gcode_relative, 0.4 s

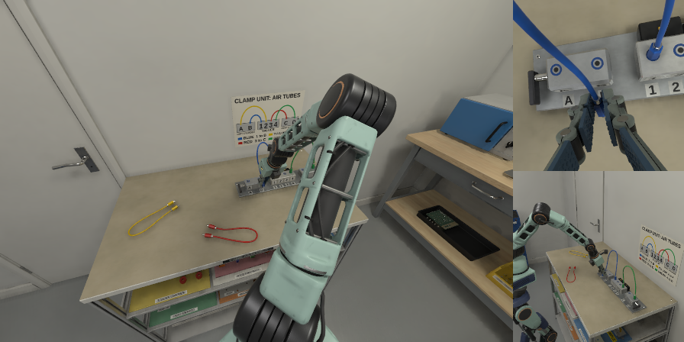R 478 -374 953, 43 -7 -90, -27 -96 -5, 13. Base. Head -40 39. Camera -14 80 1553, 60 -50 -63, -64 -77 0

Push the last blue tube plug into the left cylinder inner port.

G91 G1 X11.0 Y-4.3 Z15.9 A-5.8 B-14.5 C-1.7 S0.0
